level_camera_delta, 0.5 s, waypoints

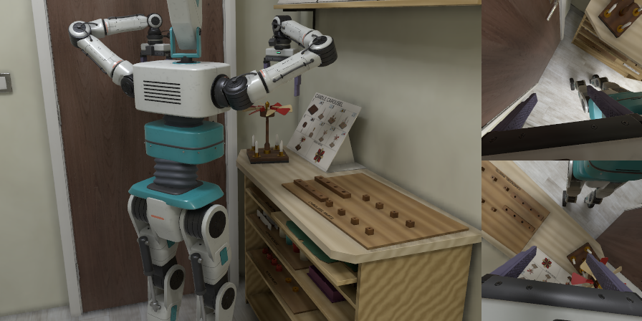R 160 304 1947, 1 100 0, -78 1 63, 128. L -360 291 2128, 0 100 0, 83 0 -56, 128. Base. Camera 1492, 0 29 96, 100 1 0

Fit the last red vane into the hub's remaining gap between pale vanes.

done
